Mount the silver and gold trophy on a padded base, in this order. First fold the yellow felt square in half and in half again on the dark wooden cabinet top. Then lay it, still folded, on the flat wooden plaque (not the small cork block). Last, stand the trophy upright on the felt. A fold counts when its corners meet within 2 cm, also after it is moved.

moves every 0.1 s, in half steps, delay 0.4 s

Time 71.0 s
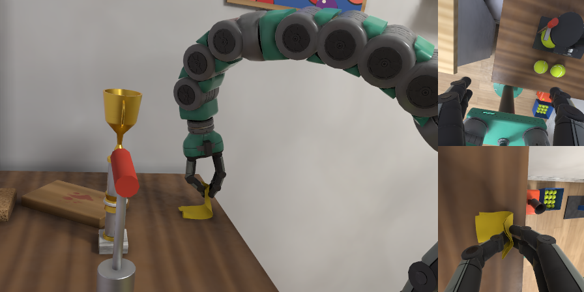C516 R506592475525596507591474532000t500490646i512505646m488503648e537498440 L544534286500600500456500590126t500575645i512426647m488426647e606454288

R485522495505500485500e454544481
R489520496e472530489
R494512498
R500504500 L500500500
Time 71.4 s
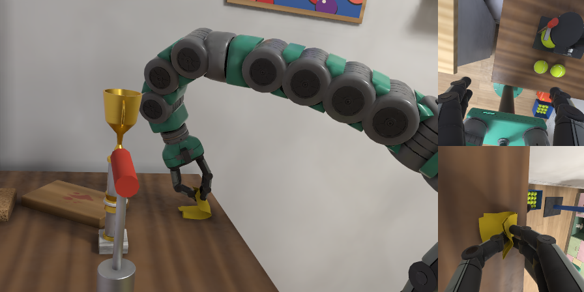C516 R501594473545588514583453529000t500490646i512505646m488503648e524514439 L544534286500600500456500590126t500575645i512426647m488426647e606454287

hold
R500500500
L500500500
R500500500499500504500t500503498i500500499m500498498
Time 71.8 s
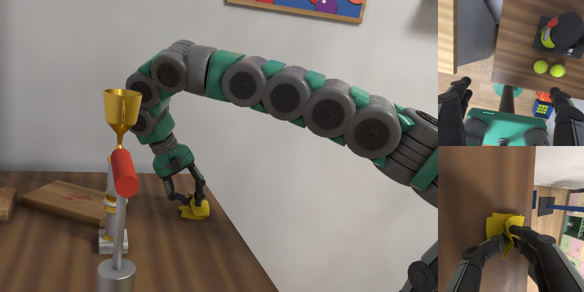C516 R499598472551585516580447528000t500490646i512505646m488503648e517521437 L544534286500600500456500590126t500575645i512426647m488426647e606454288

R498500499498500508500t500503499i500500499m500500499
R496498499495500515500t500497499i500506500m500508499
R494498498493500521500t500499500i500502501m500504499
R499498497491500522500t500495500i500507501m500509499
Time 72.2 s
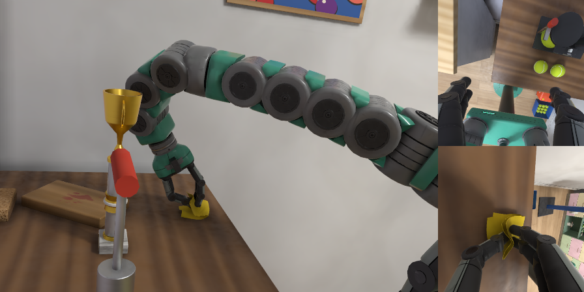C516 R498598472551585516580447528000t500490646i512505646m488503648e517521436 L544534286500600500456500590126t500575645i512426647m488426647e606454288

R494496498493500523500t500499500i500502500m500503500
R496498499493500523500t500494500i500507500m500507500
R497496497492500525500t500499500i500502500m500501500
R496494499492500525500t500494500i500506500m500506500
